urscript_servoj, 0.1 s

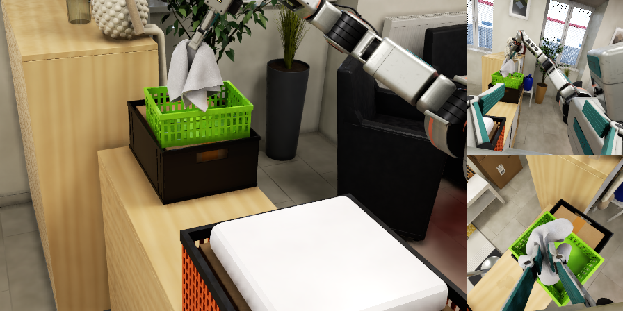R joints 140 55 -99 47 -146 120 -18, 635 -731 1225, 38 -31 -87, -63 -78 0, 13. L joints 80 32 -12 127 -85 78 -15, 348 72 1329, -8 -99 -7, -100 8 -1, 144. Torso joints 205. Camera 1159 653 1662, -38 -80 -47, -91 41 4
servoj([2.4482, 0.9581, -1.7204, 0.8121, -2.5427, 2.1002, -0.3101]) # right
rq_move(232) # right
servoj([1.4041, 0.5664, -0.2063, 2.2231, -1.4882, 1.3558, -0.2680]) # left
rq_move(0) # left
set_torso([0.205])

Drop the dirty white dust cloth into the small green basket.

servoj([2.4475, 0.9557, -1.7281, 0.7843, -2.5543, 2.0910, -0.3129]) # right
rq_move(241) # right
servoj([1.4029, 0.5670, -0.2052, 2.2231, -1.4873, 1.3563, -0.2691]) # left
